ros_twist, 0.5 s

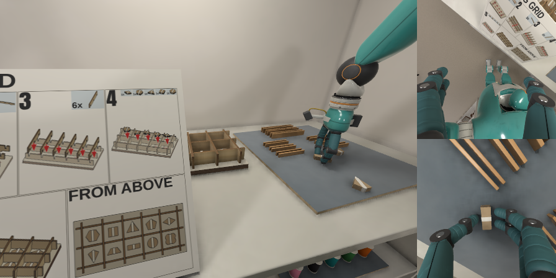R 189 -595 26, 0 0 -100, 29 -96 0, 26, tips 0 -22 146, 12 21 147, -12 21 147. L 338 154 454, 0 0 -100, 0 -100 0, 126, tips 0 75 145, 12 -74 147, -12 -74 147. Base. Head -46 25. Camera 171 -66 264, 63 -65 -42, -72 -70 0

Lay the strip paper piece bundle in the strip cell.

right_twist: {linear: {x: 0.000, y: 0.000, z: 0.000}, angular: {x: 0.00, y: 0.00, z: 0.00}}
right_gripper: {position: 0.013}
right_thumb: {thumb_x: 0.000, thumb_y: 0.017, thumb_z: 0.000}
right_index: {index_x: 0.000, index_y: -0.014, index_z: 0.000}
right_middle: {middle_x: 0.000, middle_y: -0.014, middle_z: 0.000}
left_twist: {linear: {x: 0.000, y: 0.000, z: 0.000}, angular: {x: 0.00, y: 0.00, z: 0.00}}
left_gripper: {position: 0.126}
left_thumb: {thumb_x: 0.000, thumb_y: 0.000, thumb_z: 0.000}
left_index: {index_x: 0.000, index_y: 0.000, index_z: 0.000}
left_middle: {middle_x: 0.000, middle_y: 0.000, middle_z: 0.000}
cmd_vel: {linear: {x: 0.000, y: 0.000}, angular: {z: 0.000}}
head: {pan: 0.00, tilt: 0.00}
